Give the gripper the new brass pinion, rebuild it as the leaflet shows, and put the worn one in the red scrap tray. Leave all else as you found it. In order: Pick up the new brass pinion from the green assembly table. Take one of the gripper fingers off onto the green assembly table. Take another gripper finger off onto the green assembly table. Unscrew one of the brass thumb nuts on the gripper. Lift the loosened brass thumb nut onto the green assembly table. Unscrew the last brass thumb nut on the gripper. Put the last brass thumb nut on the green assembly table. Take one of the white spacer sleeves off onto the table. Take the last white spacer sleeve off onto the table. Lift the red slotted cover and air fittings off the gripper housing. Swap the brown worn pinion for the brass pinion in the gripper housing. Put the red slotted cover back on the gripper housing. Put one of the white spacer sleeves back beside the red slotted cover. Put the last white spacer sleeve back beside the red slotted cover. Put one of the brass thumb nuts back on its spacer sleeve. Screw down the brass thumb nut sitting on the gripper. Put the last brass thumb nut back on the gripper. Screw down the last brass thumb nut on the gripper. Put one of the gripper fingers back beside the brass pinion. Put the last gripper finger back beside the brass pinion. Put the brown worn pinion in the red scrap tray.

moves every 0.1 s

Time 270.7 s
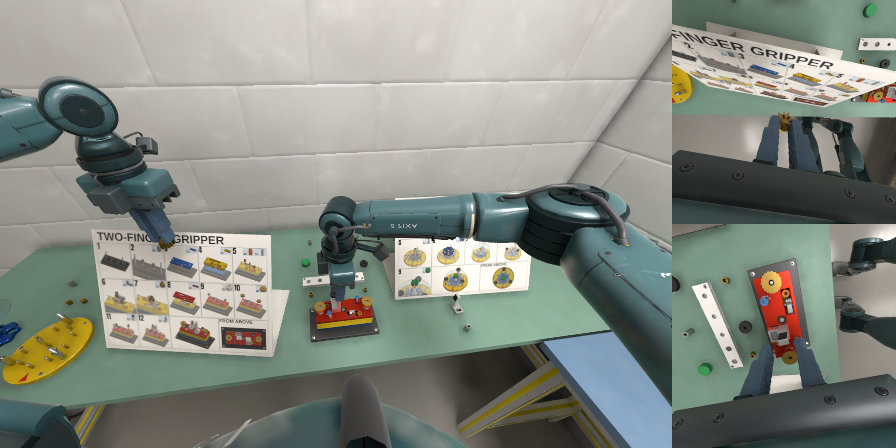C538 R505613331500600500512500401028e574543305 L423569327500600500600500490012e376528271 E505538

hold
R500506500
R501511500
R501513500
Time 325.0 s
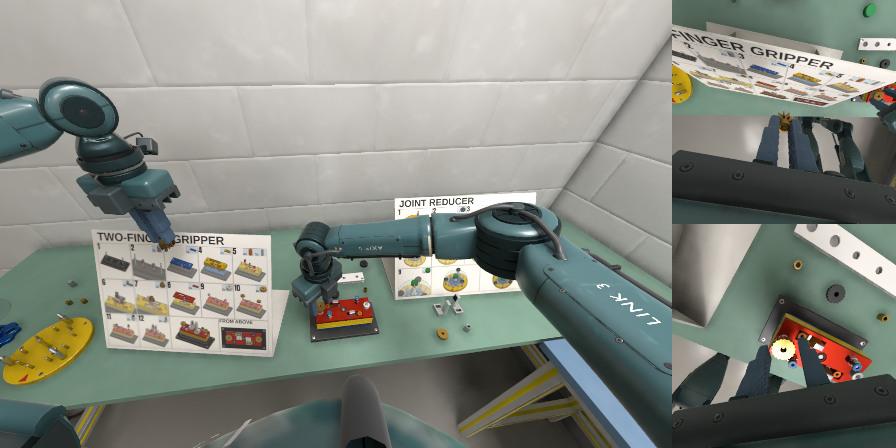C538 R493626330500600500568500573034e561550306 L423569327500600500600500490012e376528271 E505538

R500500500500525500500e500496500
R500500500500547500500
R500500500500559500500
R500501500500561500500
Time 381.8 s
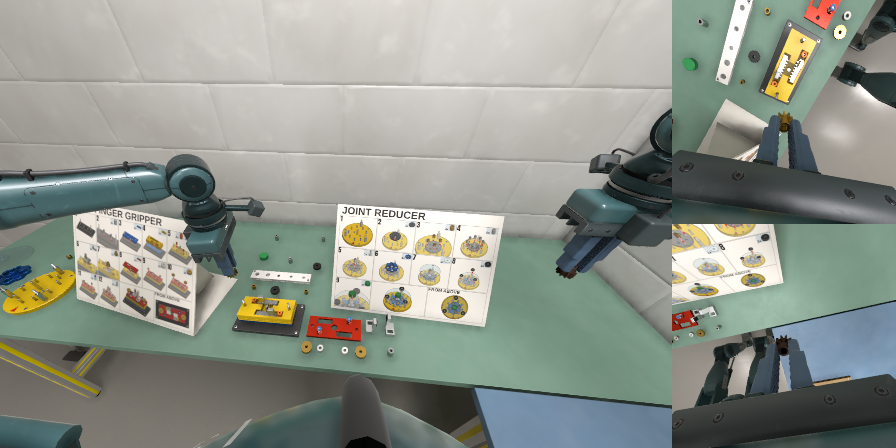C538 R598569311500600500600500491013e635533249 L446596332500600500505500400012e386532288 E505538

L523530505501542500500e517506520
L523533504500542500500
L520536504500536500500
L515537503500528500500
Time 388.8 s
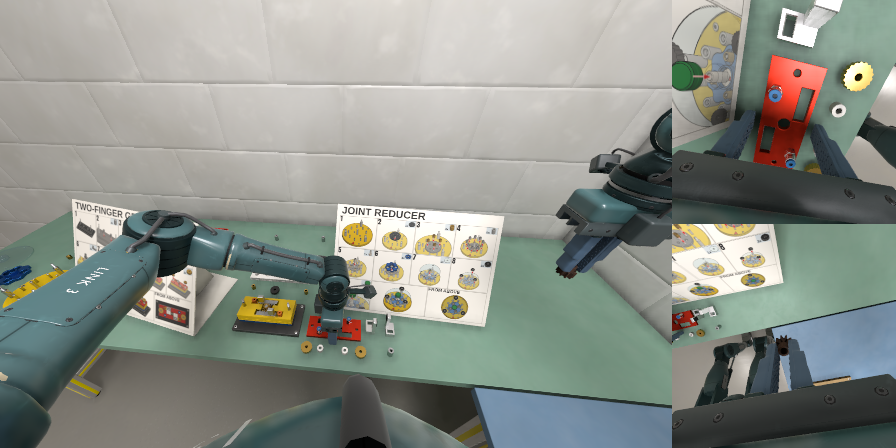C538 R598569311500600500600500491013e634533249 L501646326500600500491500400069e435559314 E505538

hold
hold
L500499500500500500460
L500499500500500500460
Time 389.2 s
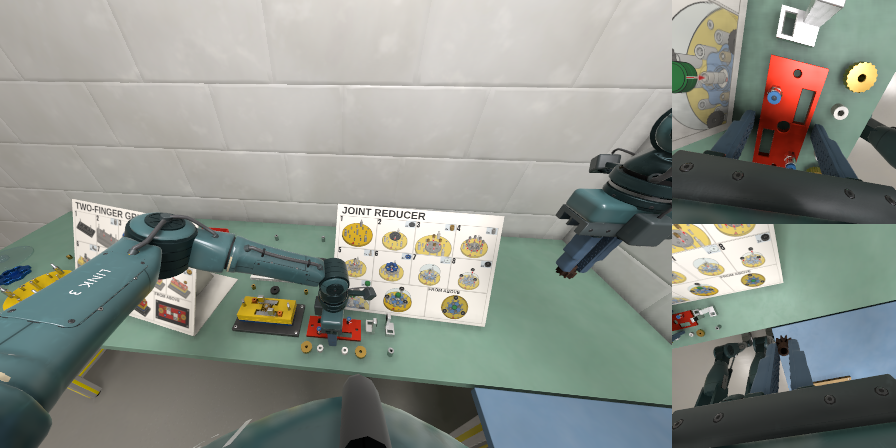C538 R598569311500600500600500491013e634533249 L501648326500600500491500400068e435560314 E505538

L500500500500500500460
L500500500500500500460
L500500500500500500490
L500500500500500500490
L500500500500500500490
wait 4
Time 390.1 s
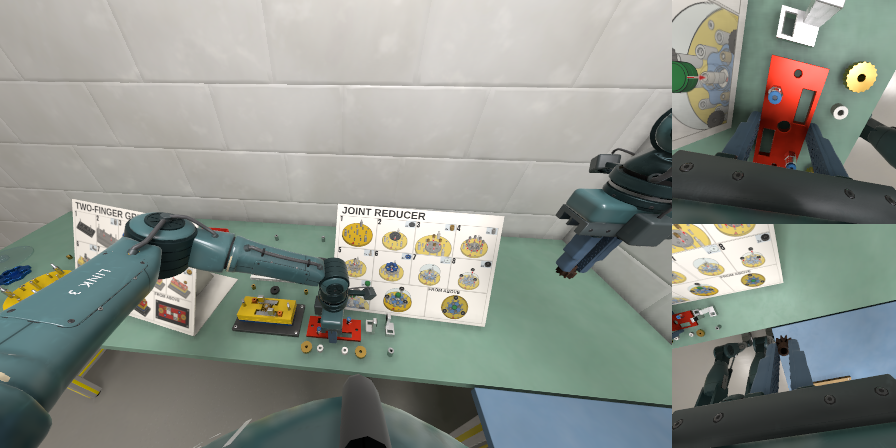C538 R598569311500600500600500491013e634533249 L501648326500600500491500400055e435560314 E505538

L500489500
L500476500e497484503
L500461501e494474504
L497453501
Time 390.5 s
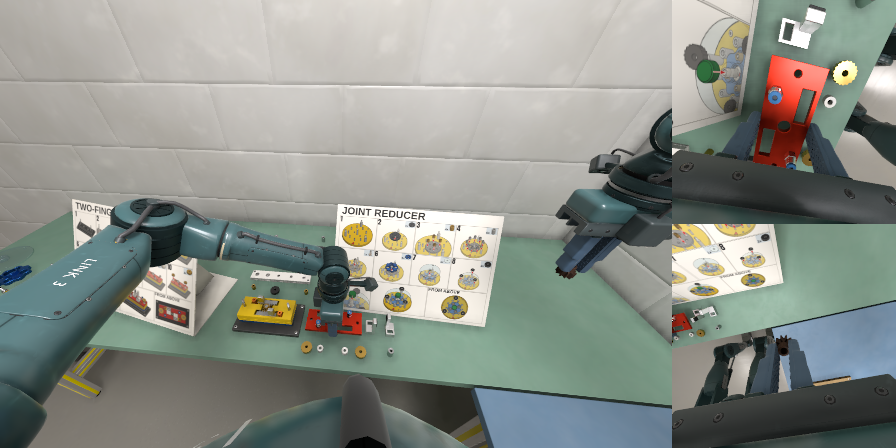C538 R598569311500600500600500491013e634533249 L501636326501600500491500400055e433554315 E505538

L486451503
L473458504
L459475507
L449490508
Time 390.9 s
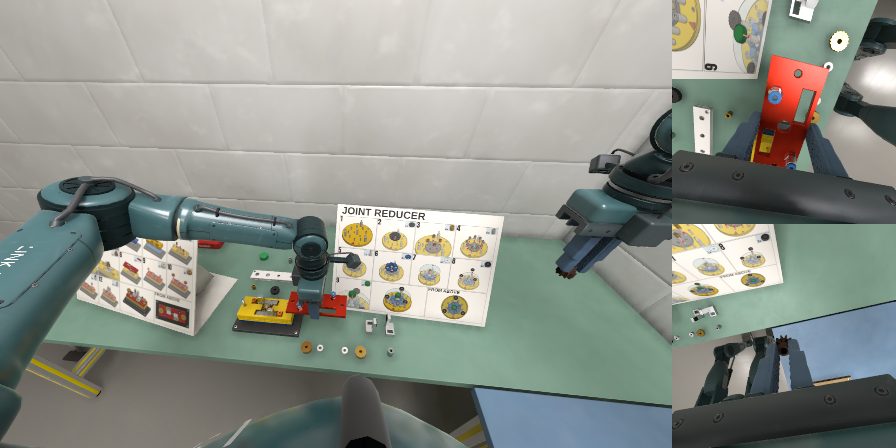C538 R598569311500600500600500491013e634533249 L491622328501600500491500400055e421544313 E505538

L444499509e453494480
L444500510e457494478
L447501509e463495478
L451502507
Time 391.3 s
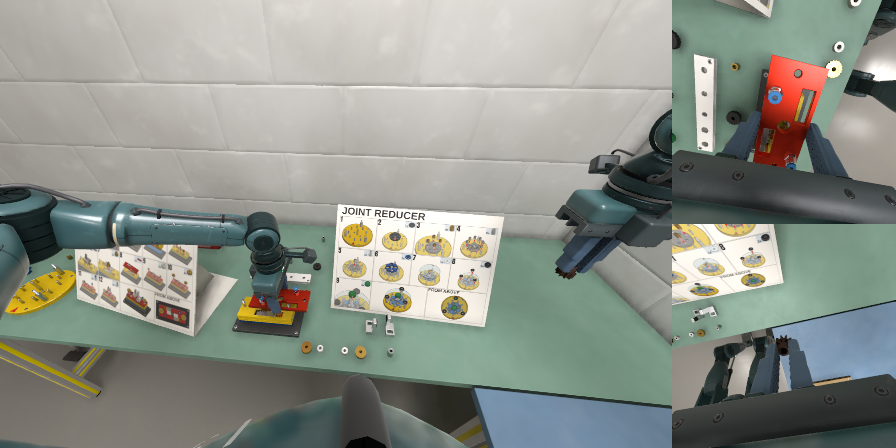C538 R598570311500600500600500491013e635533249 L465622332501600500491500400055e403542304 E505538

L463505506
L476507504
L489506502
hold
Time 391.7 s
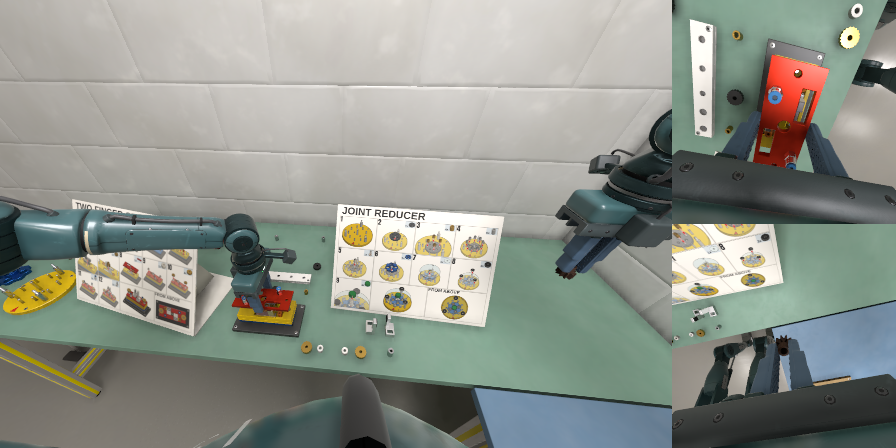C538 R598570311500600500600500491013e635534249 L456625333501600500491500400055e396543299 E505538

hold
hold
L501501500
L501503500
L501505500
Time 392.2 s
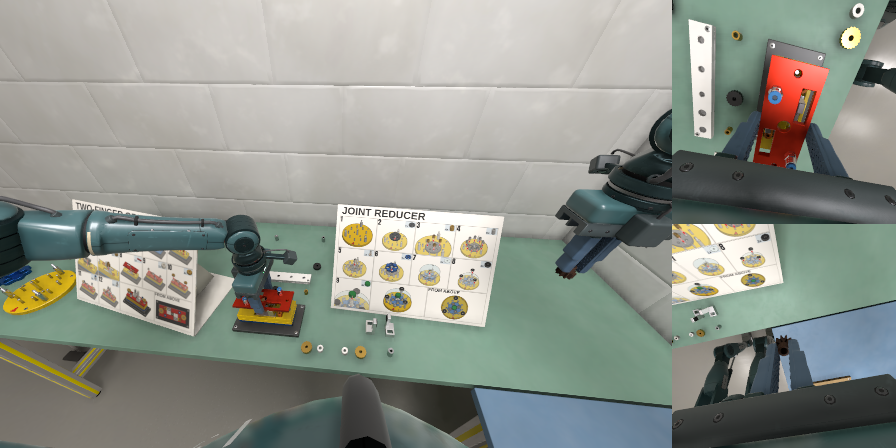C538 R598569311500600500600500491013e635533249 L456626333501600500491500400055e396543299 E505538

L501505500
L500505500
L500505500
L500505500
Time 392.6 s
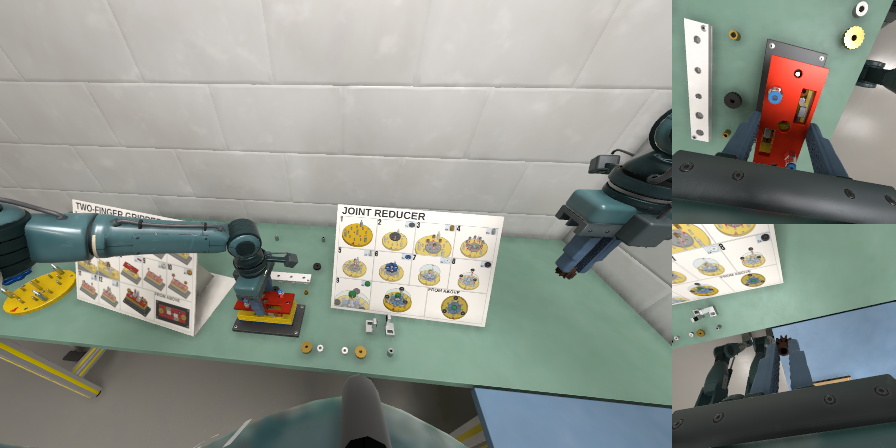C538 R598569311500600500600500491013e635534249 L457628334501600500491500400055e397544300 E505538

L500505500
L500505500
L500505500
L500505500
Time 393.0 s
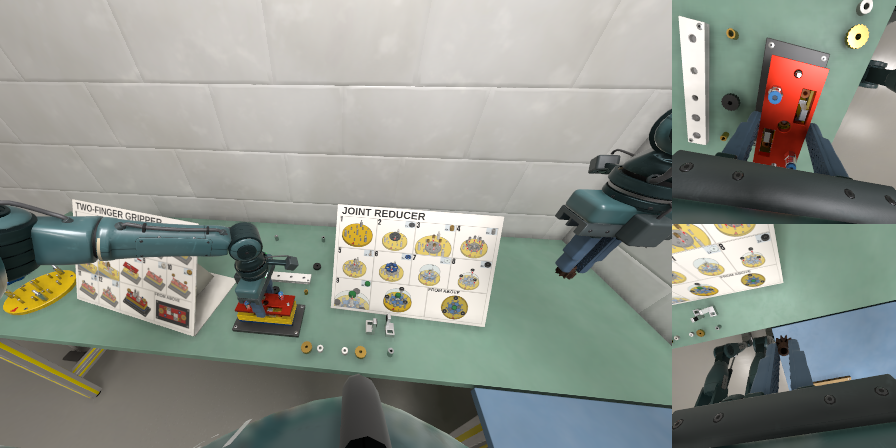C538 R598569311500600500600500491013e635534249 L457630334501600500491500400055e397546300 E505538

L500505500
L500505500
L500505500
L501505500
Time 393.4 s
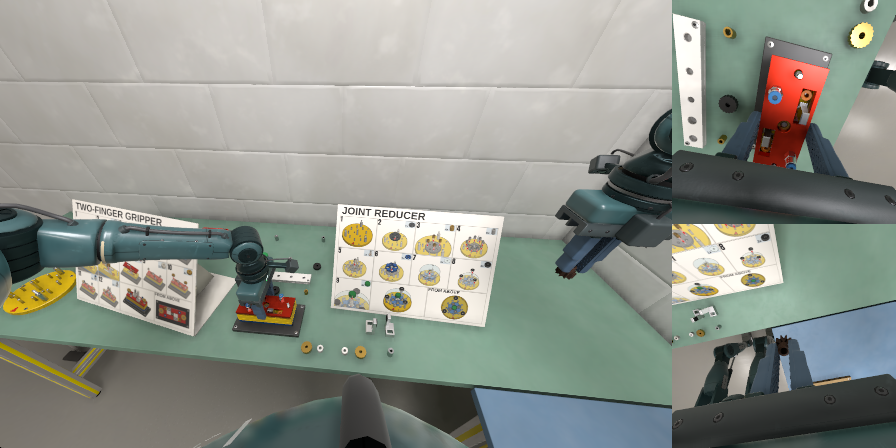C538 R598569311500600500600500491013e635534249 L457633334501600500491500400055e397547300 E505538

L500505500
L500503500
hold
L500501500
hold
hold
L500500500
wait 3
L500500500500500500514
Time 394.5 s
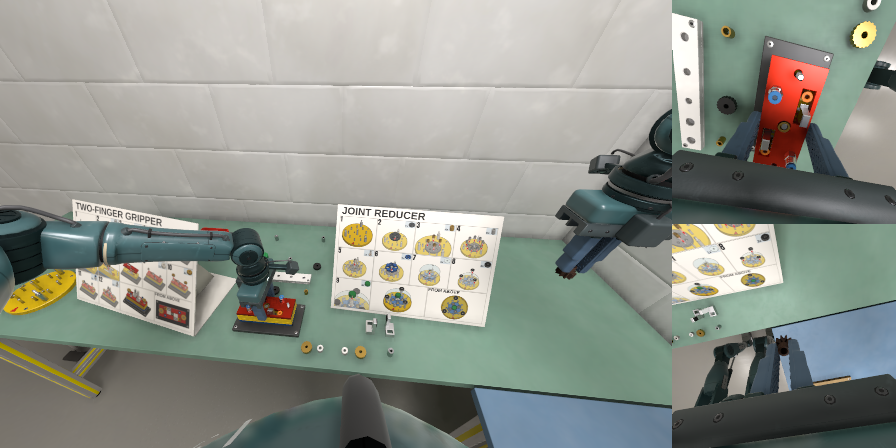C538 R598569311500600500600500491013e635534249 L456634334501600500491500400055e398547300 E505538

hold
hold
hold
hold
hold
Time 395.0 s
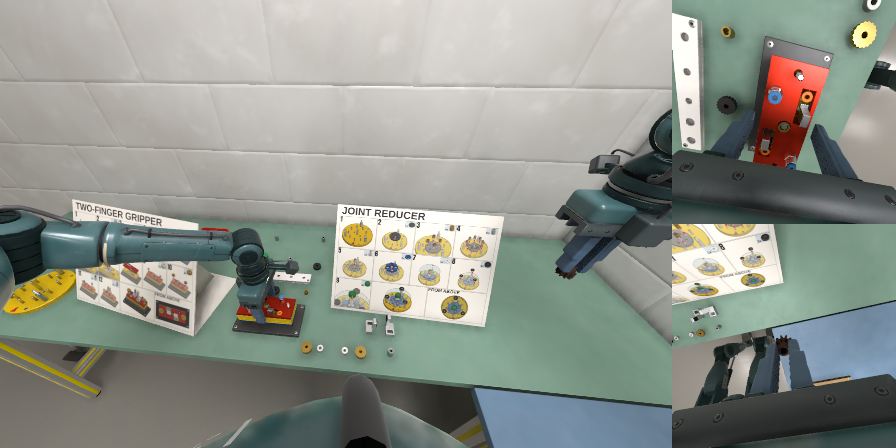C538 R598569311500600500600500491013e635534249 L456634334501600500491500400069e398547300 E505538

L500486500
L501472499
L506472497
L512482492500500500460
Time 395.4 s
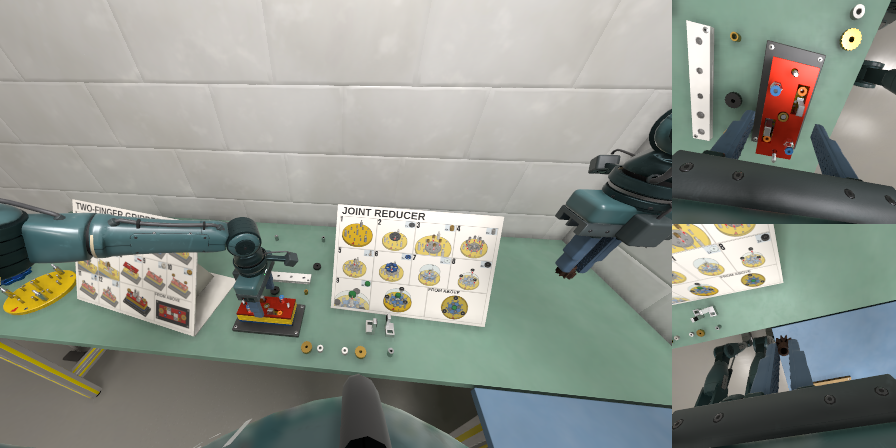C538 R598569311500600500600500491013e635534249 L457625333501600500491500400069e396544299 E505538

L524491487500500500460
L533496481499500500460
L540499477499500500468e525499518
L543500475
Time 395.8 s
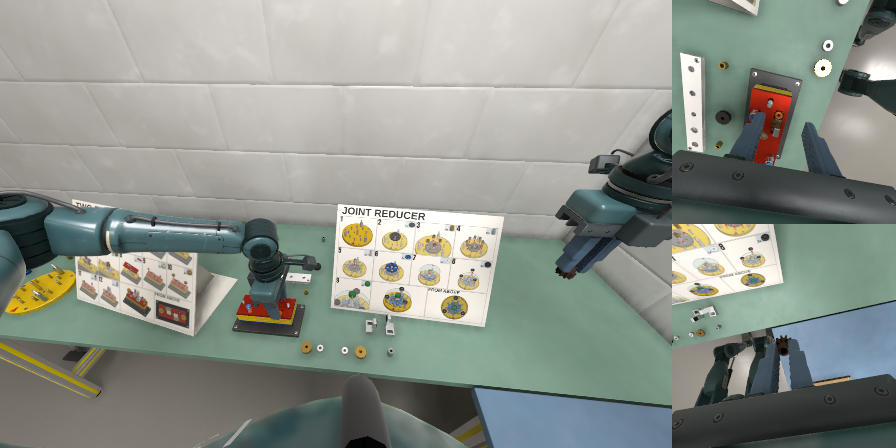C538 R598569311500600500600500491013e635534249 L470623326501600500491500400042e403544304 E505538

L544500475
L543502475500500500500
L538513477
L531526482
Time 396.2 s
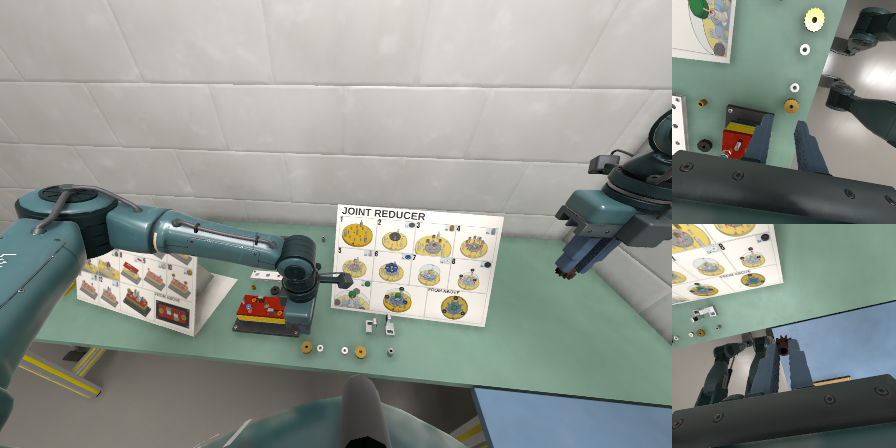C538 R598570311500600500600500491013e635534249 L486624317500600500491500400028e417547312 E505538

L519535489e522520506
L508537495e514519502
L502531499
L500522500
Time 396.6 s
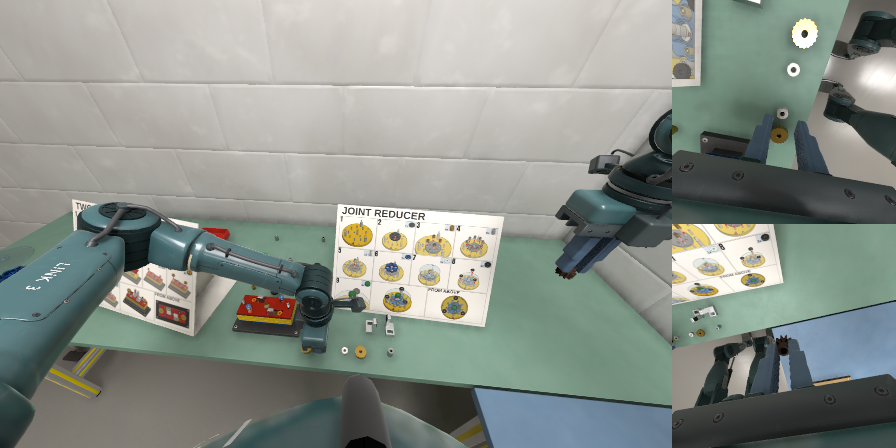C538 R598570311500600500600500491013e635534249 L493639313500600500492500400028e424555313 E505538

L500511500
L499504500
hold
hold
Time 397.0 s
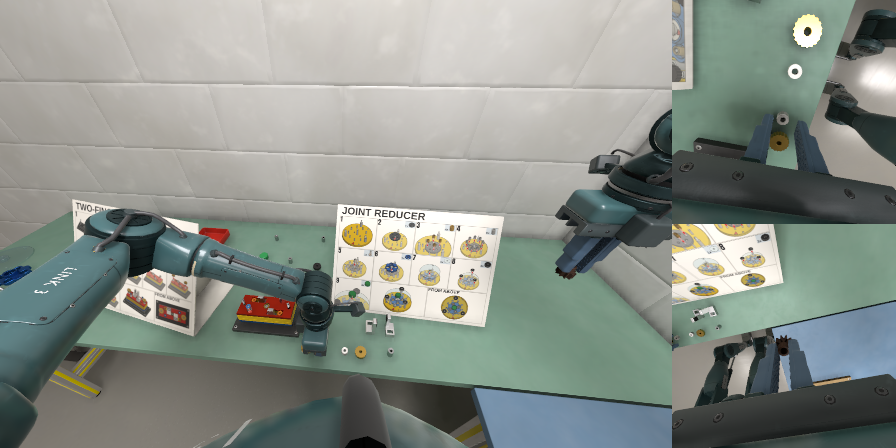C538 R598570311500600500600500491013e635534249 L492642313500600500491500400028e425557313 E505538

L499506501
L499512501
L499514500
L499512500
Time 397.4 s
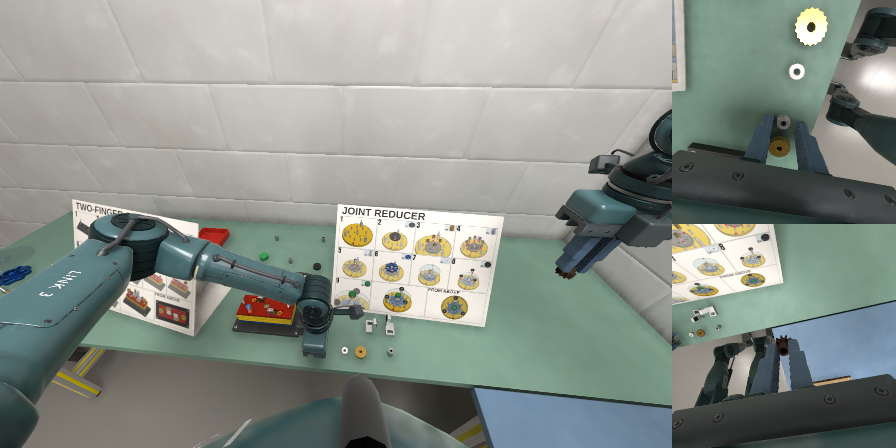C538 R598570311500600500600500491013e635534249 L492646313500600500491500400028e425559312 E505538

L500507500
hold
hold
L500500500500501500473
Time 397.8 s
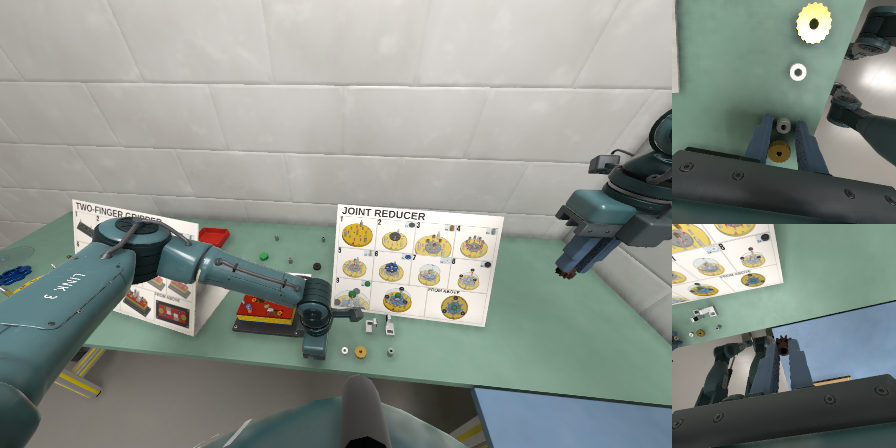C538 R598570311500600500600500491013e635534249 L492648313500600500491500400028e425560312 E505538

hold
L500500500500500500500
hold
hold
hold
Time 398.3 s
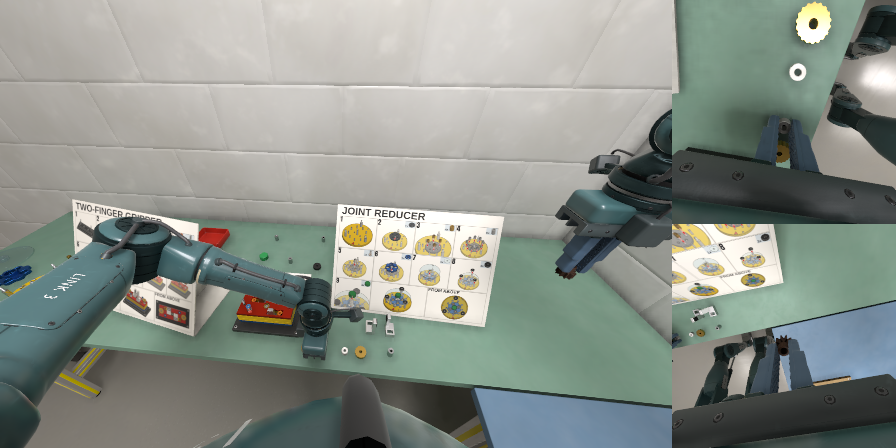C538 R598570311500600500600500491013e635534249 L492648313500600500491500400014e425560312 E505538

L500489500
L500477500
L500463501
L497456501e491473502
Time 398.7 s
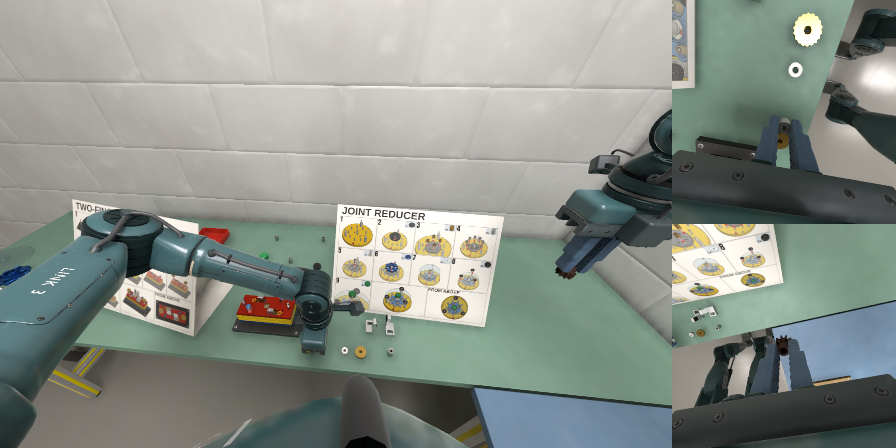C538 R598570311500600500600500491013e635534249 L492639313501600500491500400014e423555313 E505538

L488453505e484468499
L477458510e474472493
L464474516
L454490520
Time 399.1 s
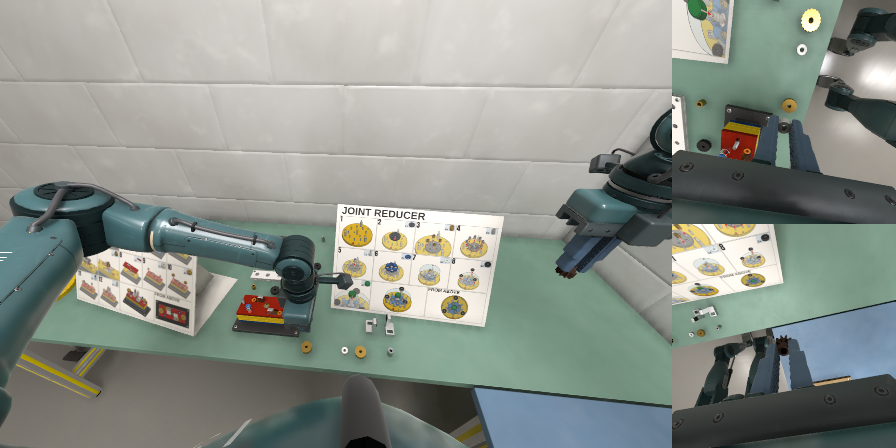C538 R598569311500600500600500491013e634533249 L483622317501600500491500400014e413544310 E505538

L449499522
L448500523
L448501522
L449501522e472495477
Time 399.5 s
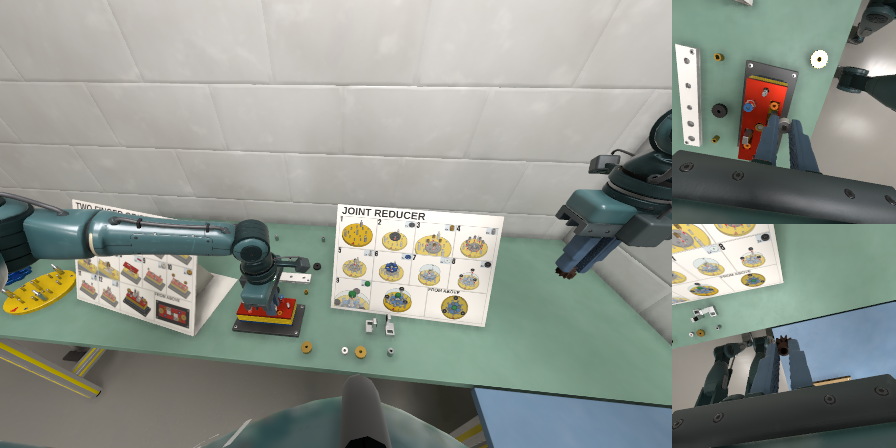C538 R598569311500600500600500491013e635534249 L465622325501600500491500400014e396543299 E505538

L452501521e477495479
L457501519e482497482
L467505514
L479508509
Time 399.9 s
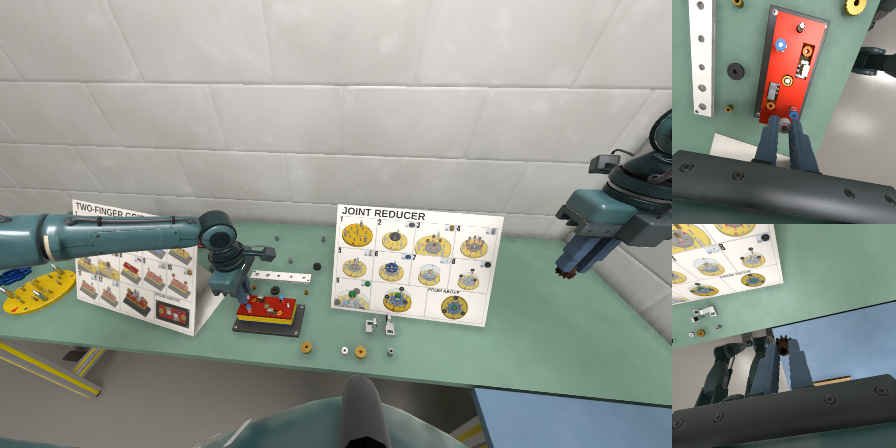C538 R598569311500600500600500491013e635533249 L445623333501600500491500400014e388542292 E505538

L490507504
hold
hold
hold
L501501500
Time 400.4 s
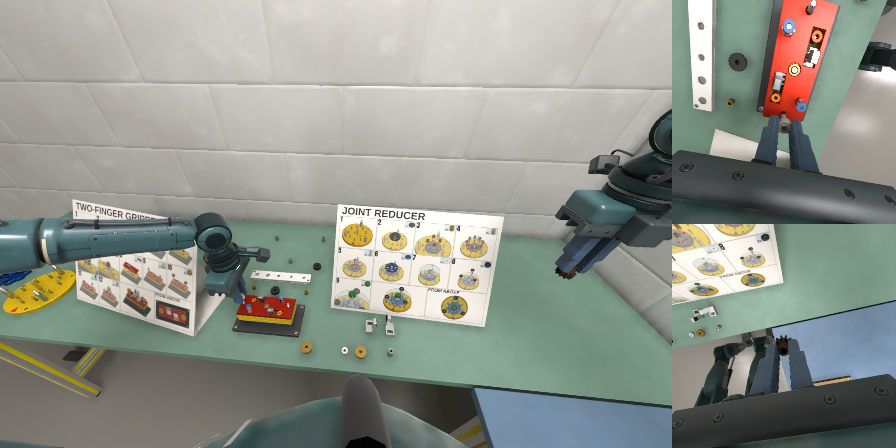C538 R598570311500600500600500491013e635534249 L442625335501600500491500400014e388543291 E505538

L501504501
L500505501499499501500
L500506500
L500506500500500500500
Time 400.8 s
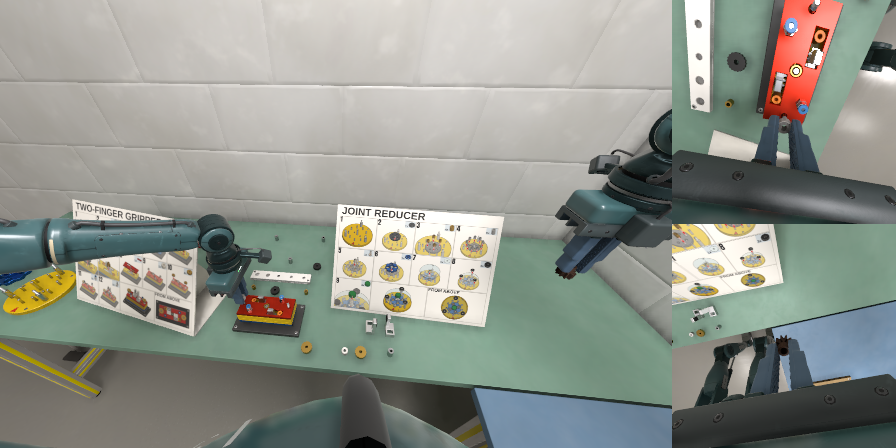C538 R598570311500600500600500491013e635534249 L442627335500600499492499400014e389543292 E505538

L500506500
L500506500
L501506500
L500506500
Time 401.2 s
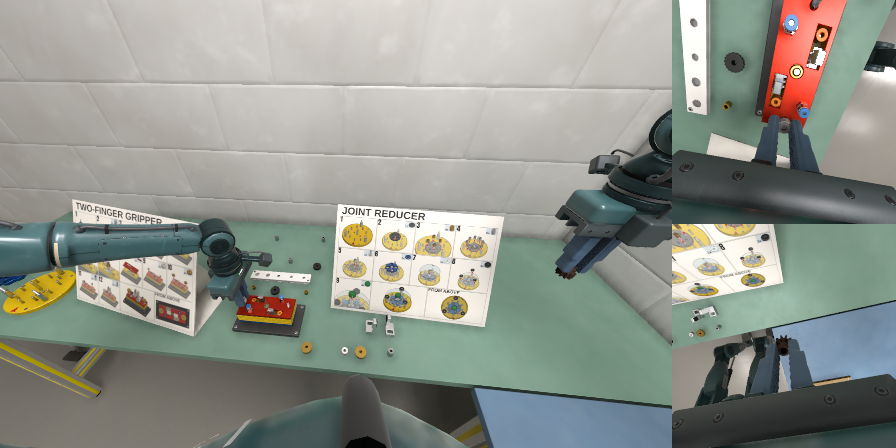C538 R598570311500600500600500491013e635534249 L442629335500600499491499400014e389544292 E505538

L500506500
L500506500
L500506500
L500507500
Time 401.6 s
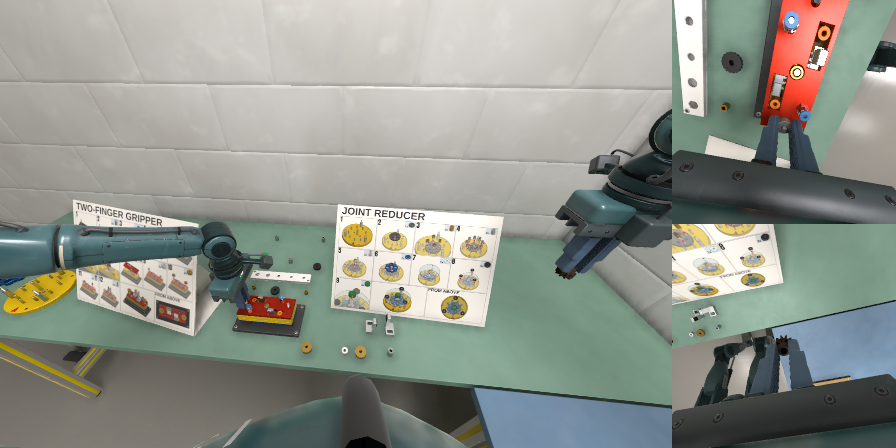C538 R598570311500600500600500491013e634534249 L442631335500600499491499400014e389546293 E505538

hold
hold
L500500500
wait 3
L500500500500500500513
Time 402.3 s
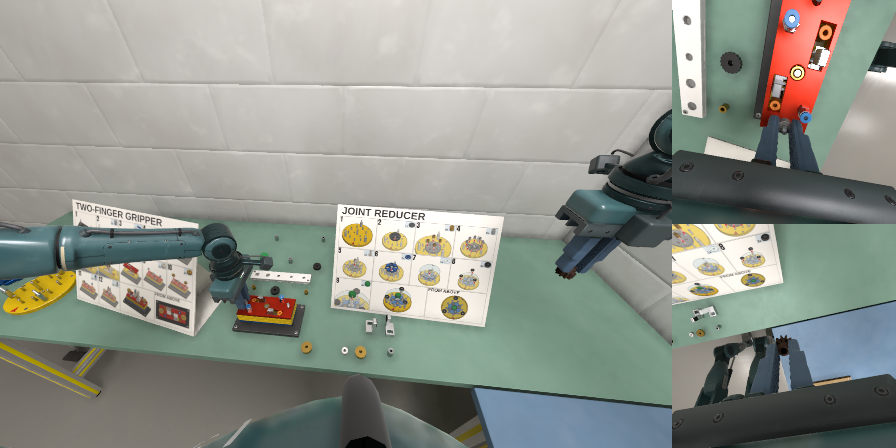C538 R598570311500600500600500491013e635534249 L442632335500600499491499400014e389546293 E505538

hold
hold
hold
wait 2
L500490500
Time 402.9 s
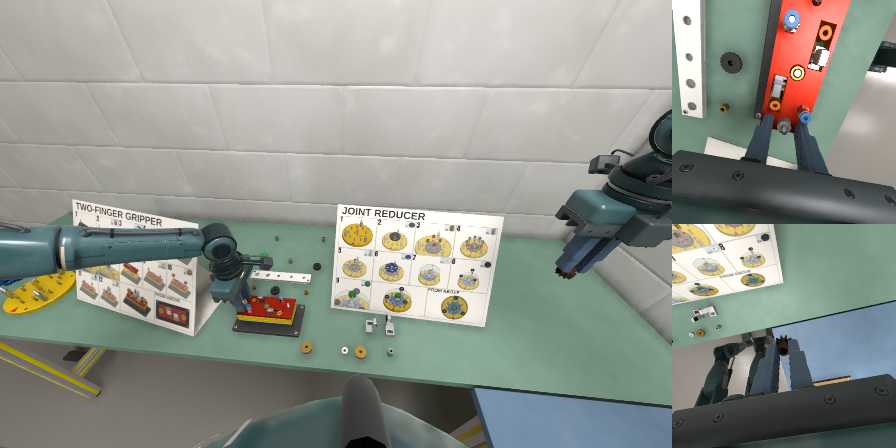C538 R598570311500600500600500491013e635534249 L442632335500600499491499400027e389546293 E505538

L502480500
L508477498
L516483494
L529490490
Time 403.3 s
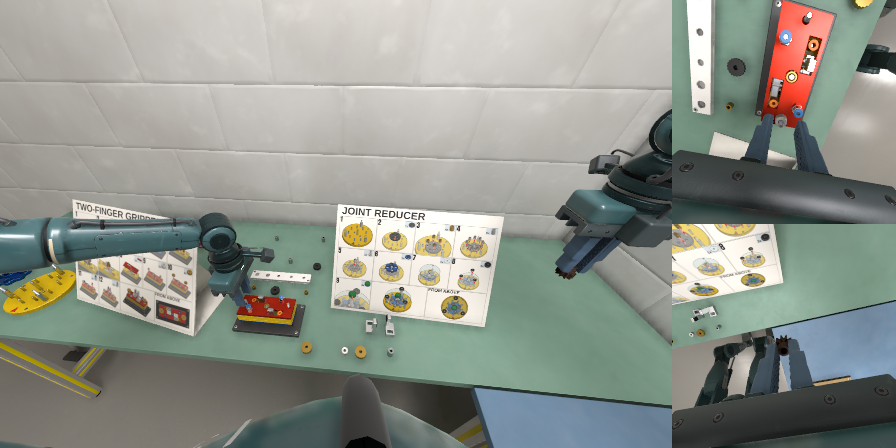C538 R598570311500600500600500491013e635534249 L444625334500600499491499400027e389543293 E505538

L540496486
L548499483e525501523
L551500481e530501525
L551500481e533500525
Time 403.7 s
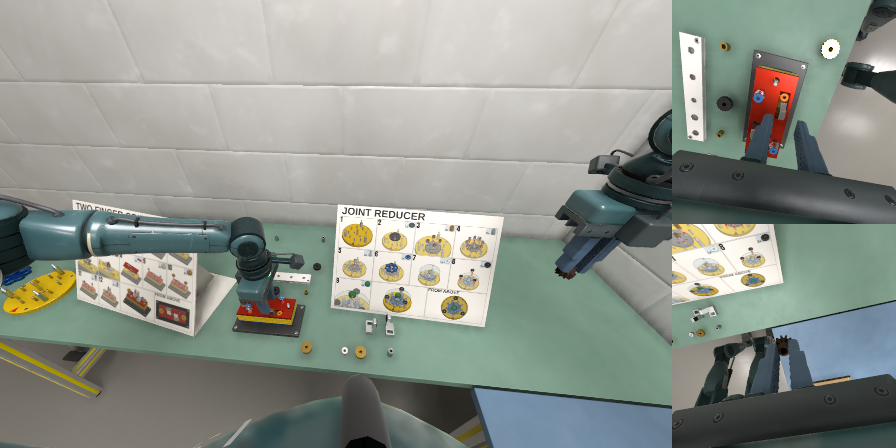C538 R598570311500600500600500491013e635534249 L463623327500600499491499400027e399544301 E505538

L552500481
L552500481
L552500481
L551500482
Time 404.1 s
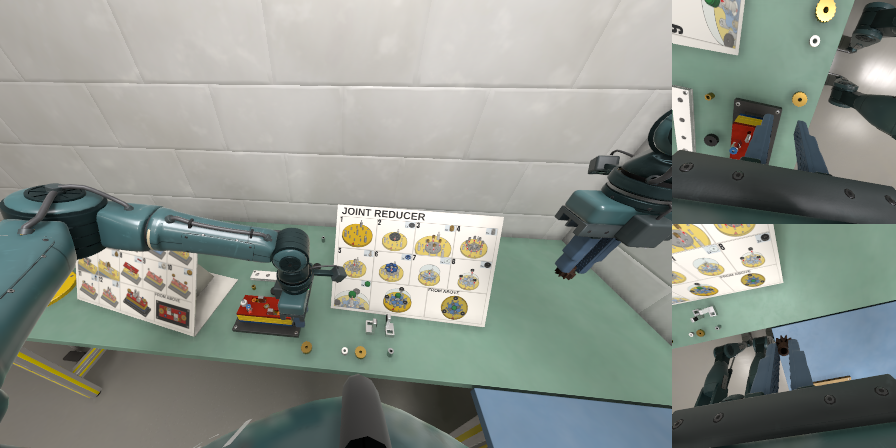C538 R598570311500600500600500491013e634534249 L485623319500600499491499400027e415546311 E505538

L551502482e547505516
L547510483e547508512
L541521485
L526533490
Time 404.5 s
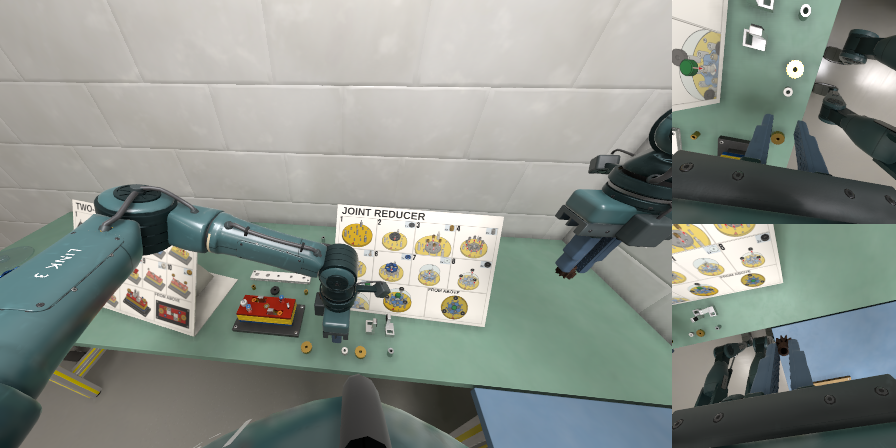C538 R598570311500600500600500491013e634533249 L503626313499600499491499400027e434550316 E505538

L512540496
L503535499
L500524500
L500512500
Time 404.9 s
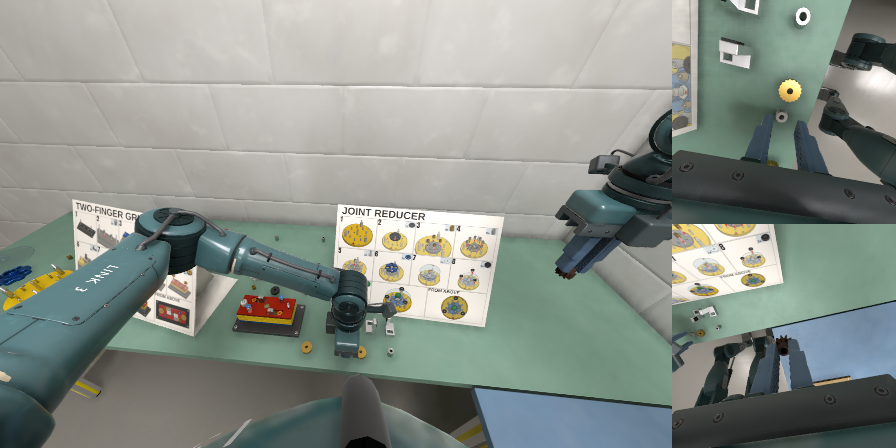C538 R598570311500600500600500491013e635534249 L508640311500600499491499400027e439558315 E505538

hold
hold
L499500500
L499501500
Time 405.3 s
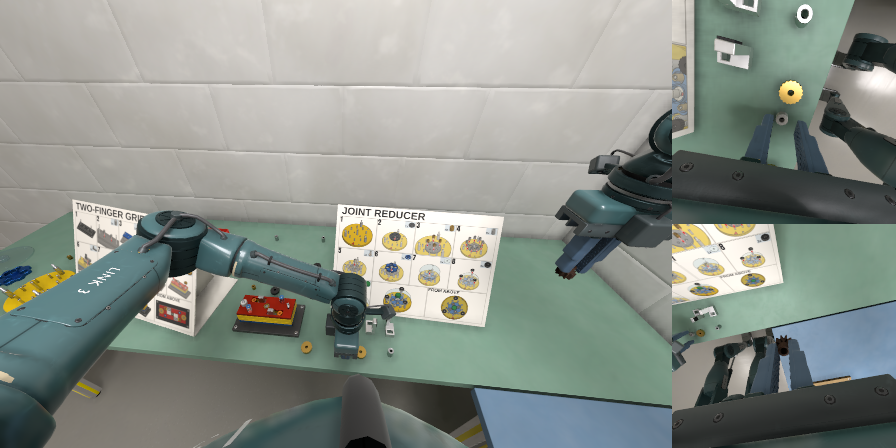C538 R598570311500600500600500491013e635534249 L508642311500600499491499400027e439559315 E505538

L499506501
L498512502501501499500
L498514502
L498512501500500500500
